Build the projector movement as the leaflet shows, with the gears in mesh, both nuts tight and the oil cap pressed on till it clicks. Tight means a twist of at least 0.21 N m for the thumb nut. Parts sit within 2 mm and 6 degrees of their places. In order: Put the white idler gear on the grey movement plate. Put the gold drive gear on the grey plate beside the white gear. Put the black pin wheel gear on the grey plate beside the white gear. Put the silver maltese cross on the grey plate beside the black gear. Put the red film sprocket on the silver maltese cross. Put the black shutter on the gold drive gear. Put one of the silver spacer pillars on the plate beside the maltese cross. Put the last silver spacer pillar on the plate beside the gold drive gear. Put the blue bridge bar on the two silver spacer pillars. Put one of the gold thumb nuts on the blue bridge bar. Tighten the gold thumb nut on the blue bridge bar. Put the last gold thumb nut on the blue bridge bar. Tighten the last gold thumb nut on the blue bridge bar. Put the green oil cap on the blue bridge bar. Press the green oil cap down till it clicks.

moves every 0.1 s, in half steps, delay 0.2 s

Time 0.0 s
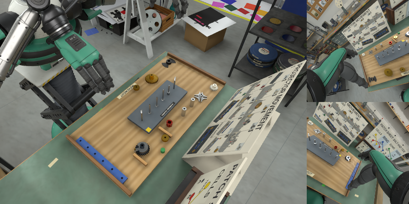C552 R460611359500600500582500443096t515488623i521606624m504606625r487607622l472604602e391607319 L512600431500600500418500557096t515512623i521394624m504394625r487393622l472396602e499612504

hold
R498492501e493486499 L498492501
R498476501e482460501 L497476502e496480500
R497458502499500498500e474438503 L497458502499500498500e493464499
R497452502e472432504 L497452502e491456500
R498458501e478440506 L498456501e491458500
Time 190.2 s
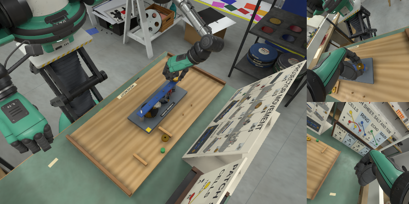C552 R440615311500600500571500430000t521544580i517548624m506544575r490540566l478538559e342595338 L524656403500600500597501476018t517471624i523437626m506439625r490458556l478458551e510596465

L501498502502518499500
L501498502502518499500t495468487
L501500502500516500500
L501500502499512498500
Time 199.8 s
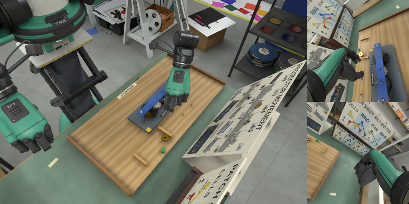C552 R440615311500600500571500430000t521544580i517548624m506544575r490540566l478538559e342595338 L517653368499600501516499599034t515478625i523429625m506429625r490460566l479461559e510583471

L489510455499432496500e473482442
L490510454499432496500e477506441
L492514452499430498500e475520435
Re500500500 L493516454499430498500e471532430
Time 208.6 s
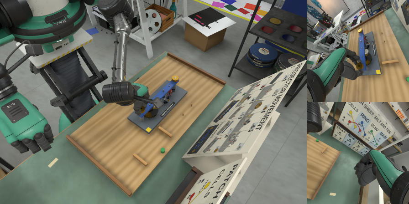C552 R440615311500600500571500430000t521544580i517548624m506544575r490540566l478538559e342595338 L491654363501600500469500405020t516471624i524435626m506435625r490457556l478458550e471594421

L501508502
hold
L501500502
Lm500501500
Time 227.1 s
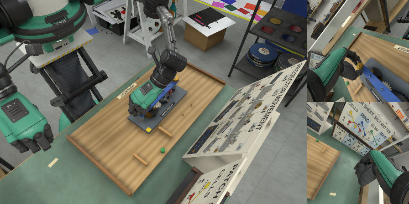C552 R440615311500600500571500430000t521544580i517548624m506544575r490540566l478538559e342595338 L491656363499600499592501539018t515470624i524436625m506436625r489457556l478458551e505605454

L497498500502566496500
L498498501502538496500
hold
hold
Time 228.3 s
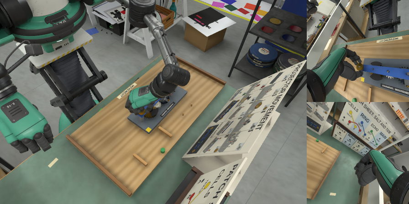C552 R439615311500600500571500430000t521544580i517548624m506544575r490540566l478538559e342595338 L491656363499600500600501495024t514474624i524435625m506435625r489457556l478458551e491603435

L501498502500400500500r500501503l501502503
L501498502498390501500t501503500i499497500r500502507l501502506e559492609
L500498503498390501500
L498498501498400501500r500500504
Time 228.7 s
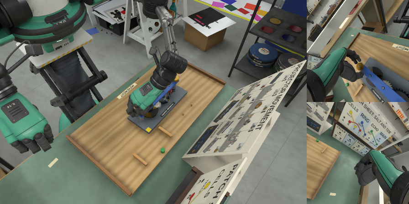C552 R440615311500600500571500430000t521544580i517548624m506544575r490540566l478538559e342595338 L491656363500600501585500552034t514479624i524429625m506429625r490458559l479460554e504604452

L498498501497408500500r500500502l500500502e517456546
L500498500497414500500r500500502l500500502
L498498501498418501500
L498500501500418500500e499478498
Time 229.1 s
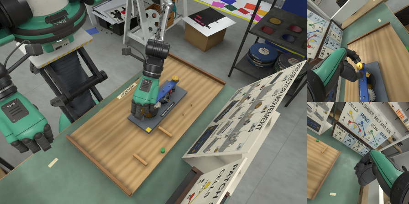C552 R440615311500600500571500430000t521544580i517548624m506544575r490540566l478538559e342595338 L492656363500600500531500595034t515478624i523429625m506428625r490459564l479461558e510598467

L499500498500412500500r500500501
L500500497500404500500
L502498499500398500500e482494447
L499498498502392499500
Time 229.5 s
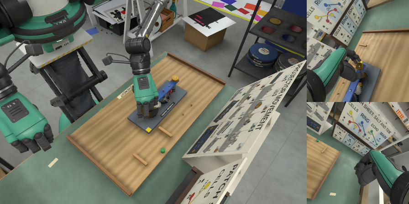C552 R440615311500600500571500430000t521544580i517548624m506544575r490540566l478538559e342595338 L491656363499600499470500595034t515478624i523429625m506428625r490459566l479461559e510592468

L499498498502390499500e463496417
L500500500502388499500
L500500500502388499500
L498502501503388500500e440520412
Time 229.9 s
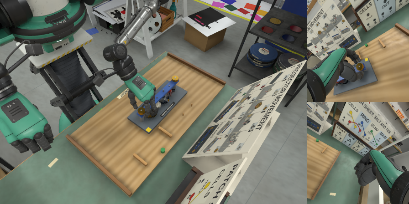C552 R440615311500600500571500430000t521544580i517548624m506544575r490540566l478538559e342595338 L491655363499600498412500548034t515478624i523429625m506428625r490459566l479461559e505592455

L498500501503388500500
L498500501503388500500e429512424
L497500503503388500500
L498498501503390500500e421508436
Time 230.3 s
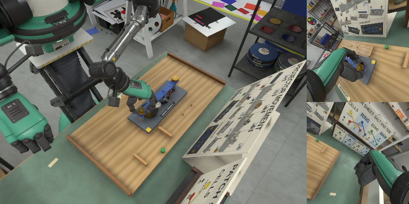C552 R440615311500600500571500430000t521544580i517548624m506544575r490540566l478538559e342595338 L492656363500600498405500469034t515478624i523429625m506428625r490459566l479461559e494595438

L497502503504400502500e417498444
L498498501501416502500e423490454
L500494500499444498500
L500496500499474498500
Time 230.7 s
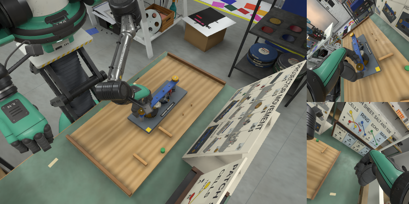C552 R439615311500600500571500430000t521544580i517548624m506544575r490540566l478538559e342595338 L491656363500600501452501412034t515478624i523429625m506428625r490459566l479461559e478597425

hold
hold
hold
hold
Lt500497500i500503500m500502500
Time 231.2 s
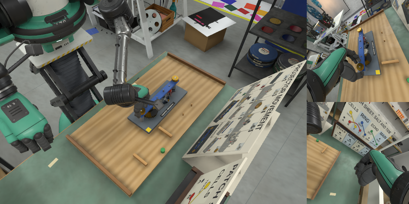C552 R440615311500600500571500430000t521544580i517548624m506544575r490540566l478538559e342595338 L491656363501600500469500405034t515478624i523429625m506428625r490459566l479461559e471597421

Lt500495500i500505500m500504500
hold
Lt500496500i500505500m500504500
Lt500496500i500505500m500504500
Lt500499500i500505500m500504500
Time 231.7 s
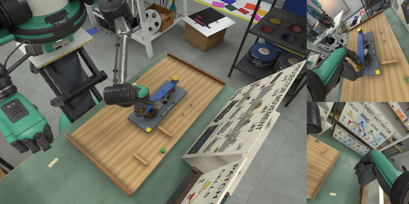C552 R440615311500600500571500430000t521544580i517548624m506544575r490540566l478538559e342595338 L491656363501600500469500405026t515474624i523433625m506432625r490459566l479461559e471597421

L500500500500502500500t500501500i500500499m500504500
L501500502500514500500m500504501
L500500500500534500500t500492498i500505499m500502499
L500500500500564500500t501480495i499511498m500507497r500500497l500500498e558486533
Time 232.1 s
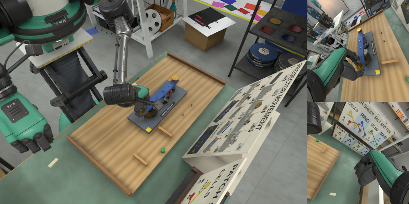C552 R439615311500600500571500430000t521544580i517548624m506544575r490540566l478538559e342595338 L491656363501600500467500406023t515474624i524435625m506436625r490459566l479461559e471597421

L502500499500590500500t501479494i499511498m500507496l501500497e572494544
L502498499498604501500t502479493i498511496m500509496r500500497
L503498500500606500500t503476492i498513495m499510495r500500497l501499497
L501500502500606500500t504473490i497514495m499512494
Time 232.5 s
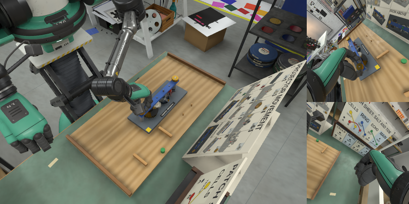C552 R439615311500600500571500430000t521544580i517548624m506544575r490540566l478538559e342595338 L491656363501600500425500434019t514472624i524437626m506436625r490459563l479461557e482595427

L500500500500604500500t504470488i497515495m499513494r500500497l500500498
L500498500500604500500t505468487r500499497l500500498
L501498502500606500500i497516494l500500498
L501500502500606500500t504469488r500499497l500499498e549488581
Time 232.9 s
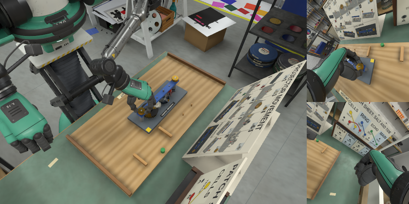C552 R439615311500600500571500430000t521544580i517548624m506544575r490540566l478538559e342595338 L491656363500600500400500505018t515471624i524437625m505437624r490459560l479460555e496590440

L501500502500606500500
L501500502500606500500e535498577
L501500502500604503500i498518494r500499499l500499499
L501500502500594503500
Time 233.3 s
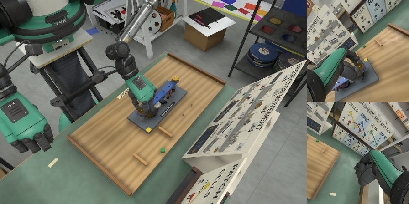C552 R440615311500600500571500430000t521544580i517548624m506544575r490540566l478538559e342595338 L491656363501600500432501573018t516471624i523437625m505437624r490458557l478459552e506587456

L501500502498586501500e511508532
L500500500498580501500
L500500500498578501500
L500500500501578502500
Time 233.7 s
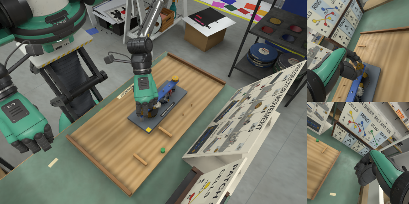C552 R440615311500600500571500430000t521544580i517548624m506544575r490540566l478538559e342595338 L491656363501600500493500600018t516470624i525437626m505437624r490458557l478458551e510589467

L502500499501584502500e495574478
L500500500500592500500t502471488i496518493r500499499
L500500500500598500500
L500500500500602500500
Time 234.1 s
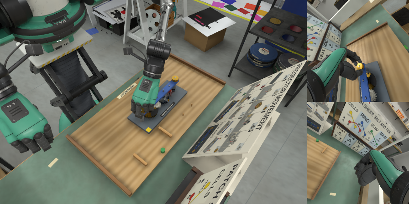C552 R440615311500600500571500430000t521544580i517548624m506544575r490540566l478538559e342595338 L491656363500600500550500587018t516470624i525437626m505437624r490458556l478458551e510598467

L500500500500606500500
L500500500500608500500
L500500500502596499500e423484390
L500500500500578497500
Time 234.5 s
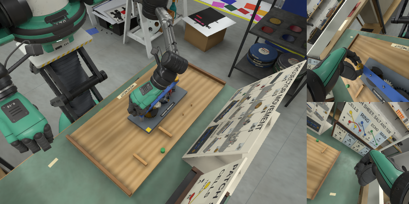C552 R440615311500600500571500430000t521544580i517548624m506544575r490540566l478538559e342595338 L491656363499600499595501530018t515471624i523437626m505437624r490457556l478458551e503605451

L500500500500552497500
Lm501512495
hold
hold
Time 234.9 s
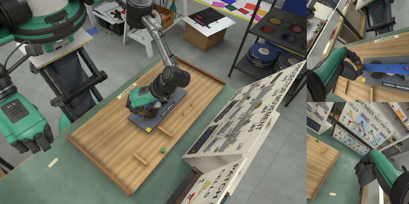C552 R439615311500600500571500430000t521544580i517548624m506544575r490540566l478538559e342595338 L491656363498600499598501482018t515471624i523437626m505437624r490457556l478458551e489603433

L500500500502496499500t501484495i499510497m500506498
L500500500502490499500t501500500i499500500m499500500
L500500500502484499500t500501500i500499500m499499500
L502502499499478498500t500501500i499498500m500499500
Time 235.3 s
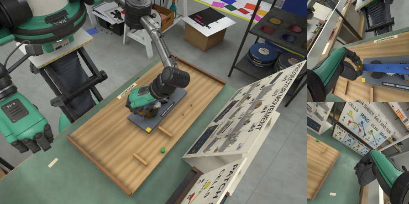C552 R439615311500600500571500430000t521544580i517548624m506544575r490540566l478538559e342595338 L491656363499600500599501484019t515472624i524437626m506437625r490457556l478458551e488603432

L502502499499464498500t500501500i500498500m500498500
L501500502500448500500t500502500i500498500m500497500e555504564
L501498502500422500500t501506500i500493499m500493500r500502503l500501501
L501498502498402501500t501504500m501495500r500503504l501503503
